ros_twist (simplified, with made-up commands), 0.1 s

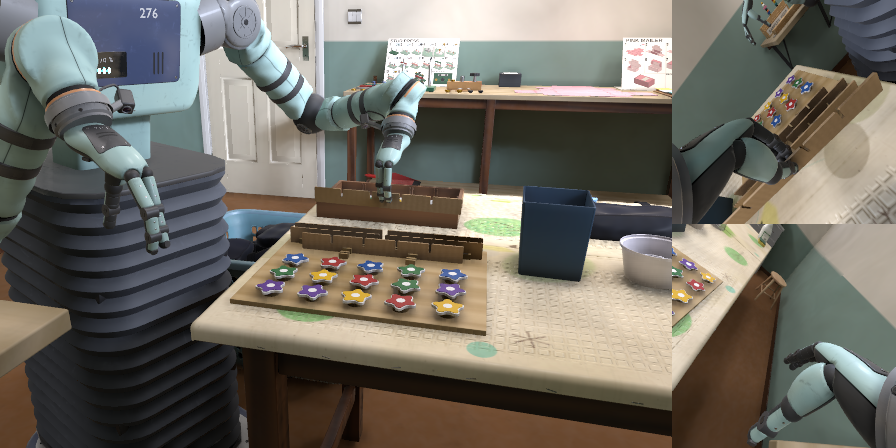R 420 -196 170, 0 0 -100, 100 0 0, 81, tips 13 -10 103, 18 89 104, 3 89 105. L 383 332 85, 0 0 -100, -41 91 0, 0, tips 13 -34 104, 18 -44 105, 4 -45 105. Base. Camera 936 -476 364, -61 73 -32, 77 64 0

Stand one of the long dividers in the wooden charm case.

right_twist: {linear: {x: 0.000, y: 0.000, z: 0.000}, angular: {x: 0.00, y: 0.00, z: 0.00}}
right_gripper: {position: 0.081}
right_thumb: {thumb_x: 0.000, thumb_y: 0.000, thumb_z: 0.000}
right_index: {index_x: 0.000, index_y: 0.000, index_z: 0.000}
right_middle: {middle_x: 0.000, middle_y: 0.000, middle_z: 0.000}
left_twist: {linear: {x: -0.069, y: 0.128, z: 0.004}, angular: {x: -0.02, y: -0.01, z: -0.04}}
left_gripper: {position: 0.000}
left_thumb: {thumb_x: 0.000, thumb_y: 0.000, thumb_z: 0.000}
left_index: {index_x: 0.000, index_y: 0.000, index_z: 0.000}
left_middle: {middle_x: 0.000, middle_y: 0.000, middle_z: 0.000}
cmd_vel: {linear: {x: 0.000, y: 0.000}, angular: {z: 0.00}}
